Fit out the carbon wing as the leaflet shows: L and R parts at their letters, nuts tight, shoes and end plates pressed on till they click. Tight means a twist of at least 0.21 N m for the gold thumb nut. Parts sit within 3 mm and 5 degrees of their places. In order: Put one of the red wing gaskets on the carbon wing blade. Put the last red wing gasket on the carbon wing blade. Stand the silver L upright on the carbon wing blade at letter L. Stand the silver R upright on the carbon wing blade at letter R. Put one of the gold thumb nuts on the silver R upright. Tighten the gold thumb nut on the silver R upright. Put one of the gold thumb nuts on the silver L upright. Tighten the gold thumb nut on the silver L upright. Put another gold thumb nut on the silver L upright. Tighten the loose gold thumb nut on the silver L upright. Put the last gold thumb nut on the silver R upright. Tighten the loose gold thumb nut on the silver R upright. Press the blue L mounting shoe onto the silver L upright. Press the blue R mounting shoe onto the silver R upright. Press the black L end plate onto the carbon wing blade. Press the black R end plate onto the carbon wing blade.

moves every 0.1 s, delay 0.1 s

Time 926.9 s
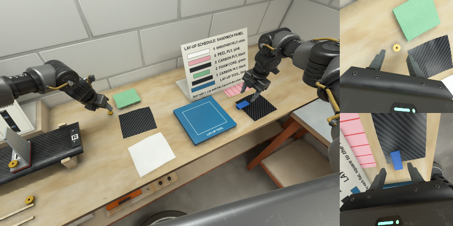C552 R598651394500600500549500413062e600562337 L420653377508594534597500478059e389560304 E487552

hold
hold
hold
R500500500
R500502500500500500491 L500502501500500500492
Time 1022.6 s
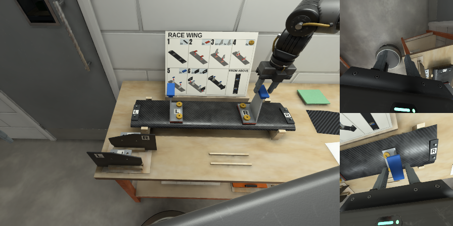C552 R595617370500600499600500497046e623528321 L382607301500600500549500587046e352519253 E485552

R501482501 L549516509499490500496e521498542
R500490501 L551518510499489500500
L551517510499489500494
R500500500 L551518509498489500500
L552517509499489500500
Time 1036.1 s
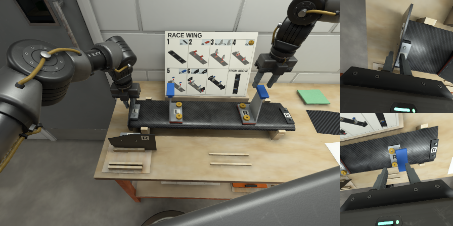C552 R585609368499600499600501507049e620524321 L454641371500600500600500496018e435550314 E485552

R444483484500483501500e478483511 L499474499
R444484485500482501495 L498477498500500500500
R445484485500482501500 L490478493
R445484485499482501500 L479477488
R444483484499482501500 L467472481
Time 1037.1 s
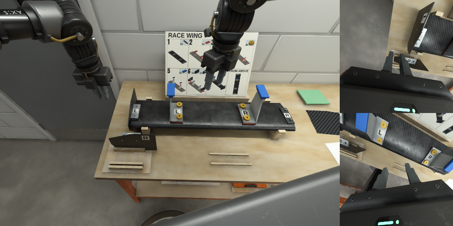C552 R531595353499600498577502563047e588509333 L431612357500600501600500497018e402525305 E485552

R448510486499483501500 L458464475e465466471
R449517486500482501500 L460466477e471466470
R450523485500482501500 L468472480
R450526485499483501500 L478479485
R450527486499483501500 L488489493
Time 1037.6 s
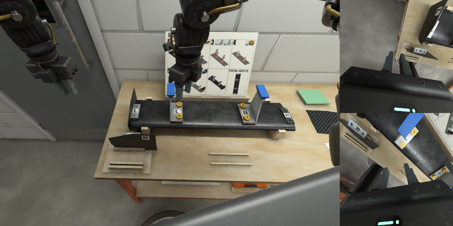C552 R506603346499600497555504583042e564512339 L414597346500600501600500496018e388512292 E485552

R450528487499482501500
R451528487500482502500
R451528486500483501503
R450528485500483501500
R450528485500482501500e446518491
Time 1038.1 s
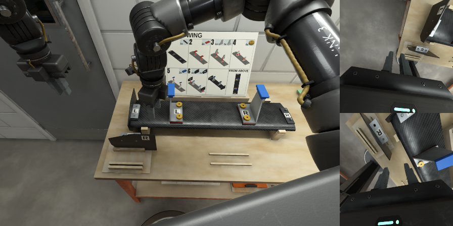C552 R481617339499600495528505596045e538522340 L412596346500600500600500497018e387511291 E485552

R451528486500482501495
R453526487500484501500
R462521489500487501500
R473514492500490501500
R487507496
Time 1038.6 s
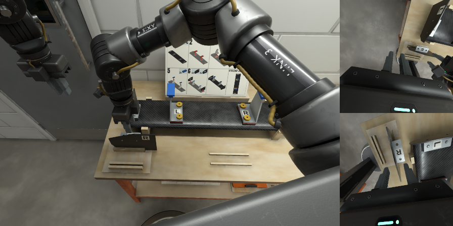C552 R460629333500600494502506600040e516531334 L412596346500600500600500497018e387511291 E485552

hold
hold
hold
hold
hold
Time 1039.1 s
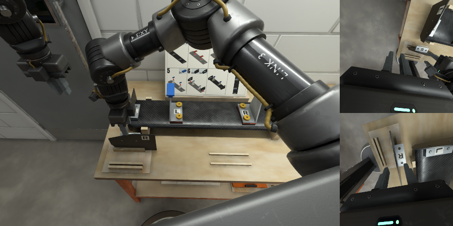C552 R459629332499600494501506600040e515531333 L412596346500600500600500497018e387511291 E485552

hold
hold
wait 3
R501500501 L501499500
hold
hold
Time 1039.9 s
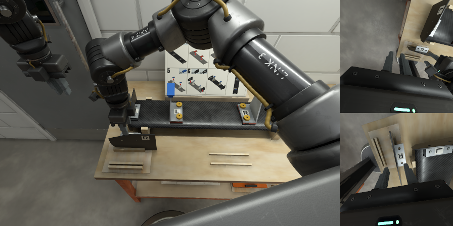C552 R459629333499600494501506600040e515531334 L412596346500600500600500497018e387511291 E485552

hold
hold
R500510498500500499488
R500521497500500499484
R500528497500501499500
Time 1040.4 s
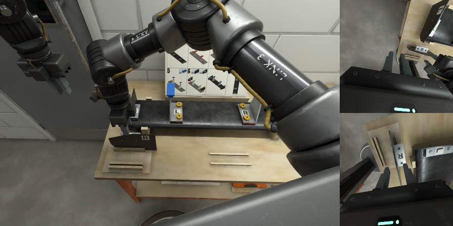C552 R459633332500600494501506600024e514534334 L413596346500600500600500497018e387511291 E485552

R500527498
R501527498
R501525498
R500521498
R500515498
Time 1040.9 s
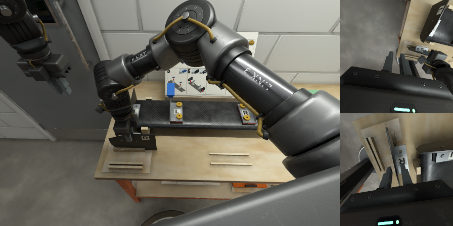C552 R459646331500600494502506600024e512543334 L413596346500600500600500497018e387511291 E485552

R500508499
R500503500
hold
R500500500500500500476
hold
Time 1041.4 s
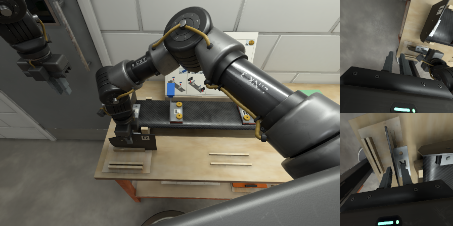C552 R459648331500600494502506600024e511545333 L413596346500600500600500497018e387511291 E485552

hold
hold
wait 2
R500498500
R500491500
R500483500
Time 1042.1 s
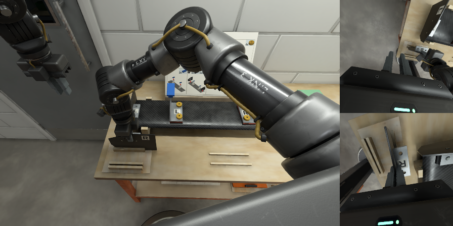C552 R459648331500600494502506600004e512544333 L413596346500600500600500497018e387511291 E485552

R501477500
R501475499
R500474500
R500476500
R500478500
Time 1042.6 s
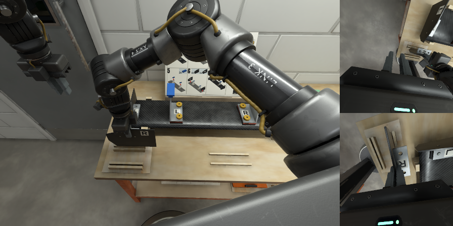C552 R459637331500600494502506600004e514536334 L412596346500600500600500497018e387511291 E485552

R500481499
R500487500
hold
hold
hold
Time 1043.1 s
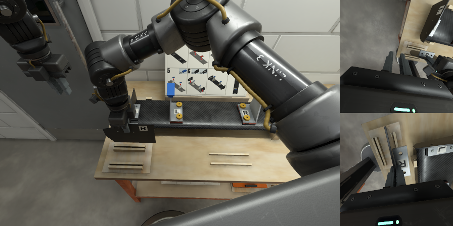C552 R459631331500600494502506600004e515532333 L413596346500600500600500497018e387511291 E485552

E491500
R500499499 E468500
E435500
E402500
E380500
E374500
